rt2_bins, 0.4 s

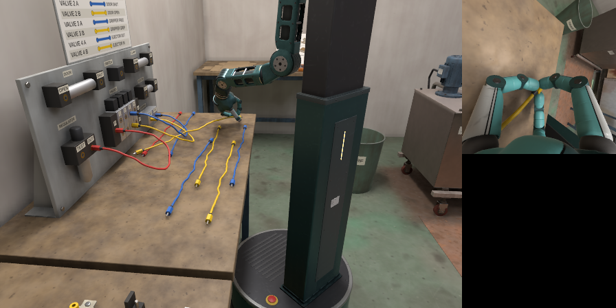R 396 -34 839, 6 -66 -75, -83 -45 33, 10, tips 0 -9 136, 7 4 139, -20 11 137. Base. Camera -690 864 1290, 71 -56 -42, -62 -78 -2

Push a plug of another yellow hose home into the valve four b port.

0 129 128 112 128 128 128 255 128 128 128 128 128 128 128 128 128 128 128 128
